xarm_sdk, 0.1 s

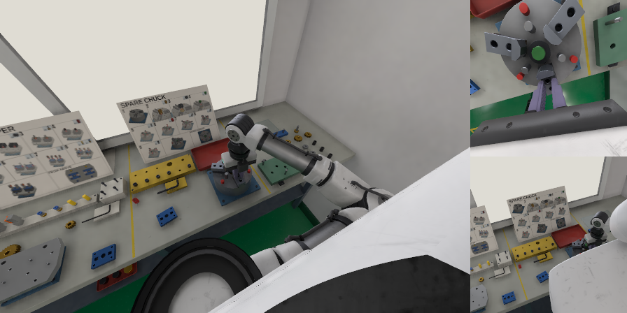R 547 -197 977, 0 0 -100, -9 -100 0, 13. Base. Head -26 49. Camera 240 -34 1477, 60 -29 -75, -44 -90 0
arm.set_servo_cartesian([546.5, -196.7, 977.4, -179.9, -0.2, -5.3])
arm.set_gripper_position(102)
base.move(0.0, 0.0, 0.0)
head.move(-25.8, 48.6)

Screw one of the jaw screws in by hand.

arm.set_servo_cartesian([546.9, -195.8, 974.4, -179.9, -0.2, -15.3])
arm.set_gripper_position(2)
base.move(-0.1, 0.1, 0.0)
